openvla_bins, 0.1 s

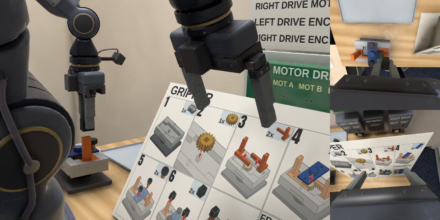R 92 -3 507, 32 83 46, 61 19 -77, 110. L -181 28 849, -2 98 22, 55 19 -81, 21. Base. Camera 379, 1 -98 -22

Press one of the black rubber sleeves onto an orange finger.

128 128 128 128 128 128 255 128 128 128 128 128 128 1 128 128 128
